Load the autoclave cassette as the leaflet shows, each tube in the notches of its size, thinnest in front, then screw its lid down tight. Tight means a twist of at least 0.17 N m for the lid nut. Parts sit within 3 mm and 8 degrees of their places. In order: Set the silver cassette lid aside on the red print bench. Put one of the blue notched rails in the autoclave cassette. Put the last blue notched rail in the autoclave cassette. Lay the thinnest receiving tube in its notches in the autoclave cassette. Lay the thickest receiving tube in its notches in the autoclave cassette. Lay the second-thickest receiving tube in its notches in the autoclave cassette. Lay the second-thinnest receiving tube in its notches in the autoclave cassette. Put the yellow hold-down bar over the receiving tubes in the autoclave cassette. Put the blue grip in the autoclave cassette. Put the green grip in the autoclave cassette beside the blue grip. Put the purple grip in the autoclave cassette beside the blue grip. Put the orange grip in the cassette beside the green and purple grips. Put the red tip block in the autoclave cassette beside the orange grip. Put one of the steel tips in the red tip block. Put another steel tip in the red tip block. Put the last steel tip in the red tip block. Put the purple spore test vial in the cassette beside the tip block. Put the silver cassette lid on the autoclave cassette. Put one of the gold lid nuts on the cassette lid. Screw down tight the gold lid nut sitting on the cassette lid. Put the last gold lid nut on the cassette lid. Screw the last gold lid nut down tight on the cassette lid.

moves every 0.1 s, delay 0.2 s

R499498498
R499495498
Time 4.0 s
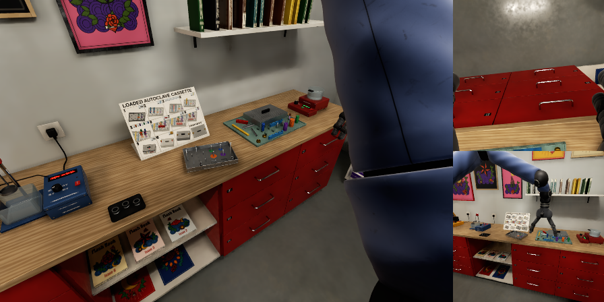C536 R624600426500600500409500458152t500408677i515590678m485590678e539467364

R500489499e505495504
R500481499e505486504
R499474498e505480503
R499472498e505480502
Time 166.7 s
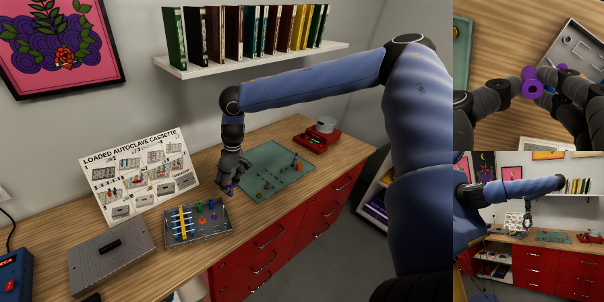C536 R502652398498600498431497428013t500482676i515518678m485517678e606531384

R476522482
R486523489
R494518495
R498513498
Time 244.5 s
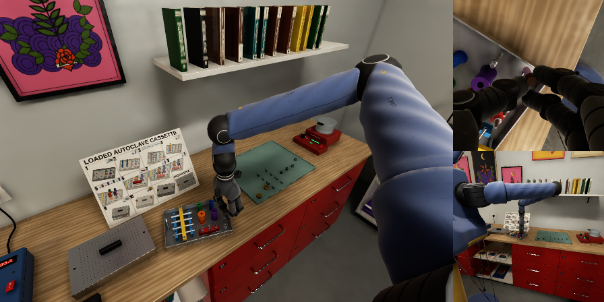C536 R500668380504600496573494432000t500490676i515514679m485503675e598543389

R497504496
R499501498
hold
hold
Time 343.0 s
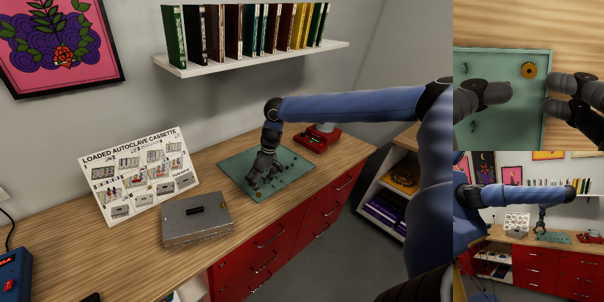C536 R539670419493600495419491443032t500472659i515526660m485526660e633551371

R499516497
R499524498
R499529498
R499524498
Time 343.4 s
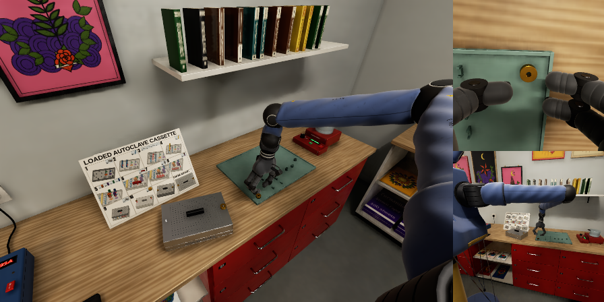C536 R538677419493600495419491443032t500472659i515526660m485526660e632553372

R499517497
R499510498
R499506498
R499502499
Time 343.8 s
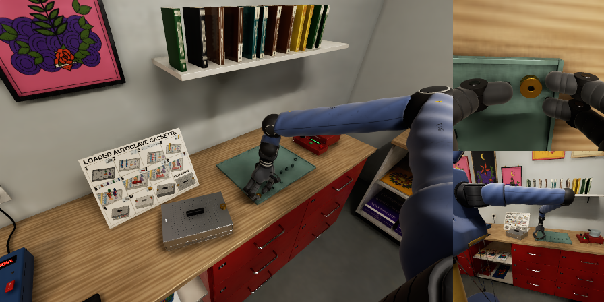C536 R538686418493600495419491443032t500472659i515526660m485526660e631558373

hold
R500499498t500506500i500496500m500496500
Ri500495500m500495500
Rt500505500i500495500m500495500
R499499499t500503500i500495500m500495500
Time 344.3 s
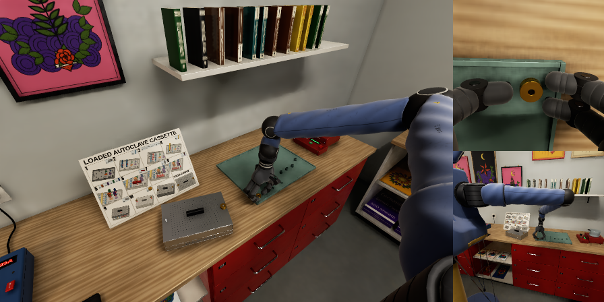C536 R538688419493600495419491443030t500474659i515525660m485526660e630559373

Ri500495500m500495500
Rt500502500i500495500m500495500
Rt500503500i500495500m500495500
Rt500499500i500499500m500499500
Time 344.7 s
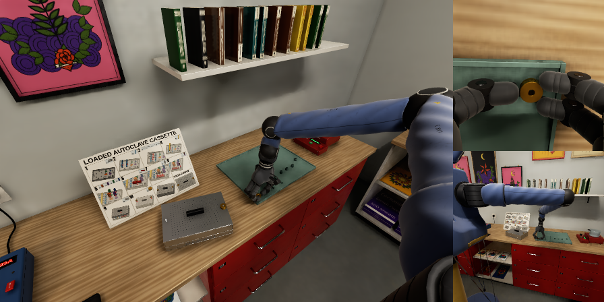C536 R538688419493600495419491443018t500479659i515519660m485519660e630559373

Rt500502499i500499499m500499499
Rt500504497i500497498m500497498
Rt500505497i500496498
Rt500506498i500494498m500495498
hold
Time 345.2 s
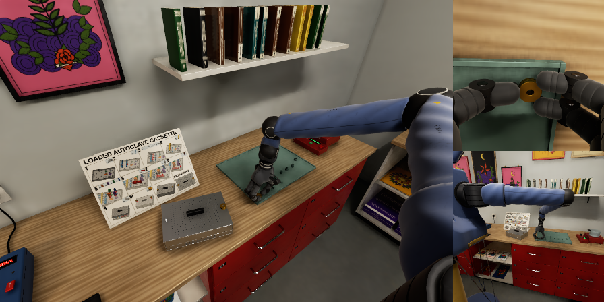C536 R538688419493600495419491443014t500480658i515517660m485517660e630559373

hold
hold
R500491499
R499481498
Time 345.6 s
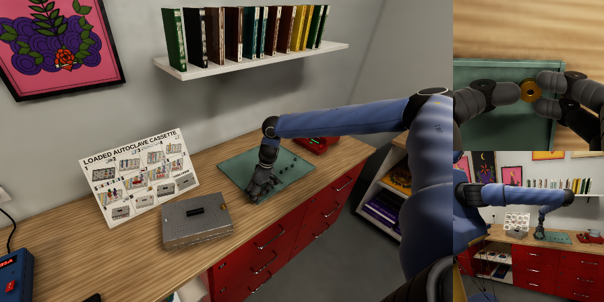C536 R538688419493600495419491443014t500481658i515517660m485516660e630559373

R495467496500498500500
R490458493500495500500e499481500
R480457490500484499500
R470462486500473499500
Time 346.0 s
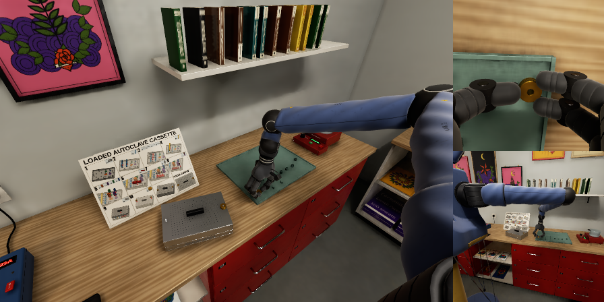C536 R537679418492600495420491441014t500481658i515517661m485516660e632556372

R465473485499464499500
R465483486499460500500
R466491486499459500500e468489518
R467495485500459500500e467489517
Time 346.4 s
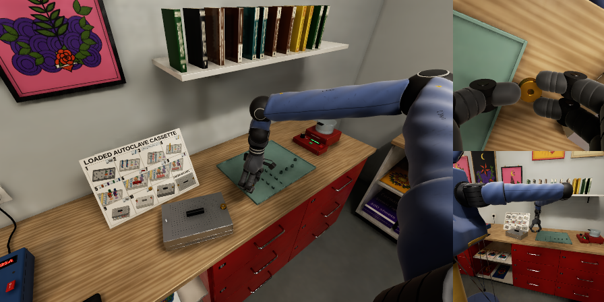C536 R526666413495600493450491414014t500481658i515517661m485516660e625549376

R468496485500460500500e464492517
R468498485500460500500e463490516
R466498484500459500500e459477515
R466499483500459500500e457478514
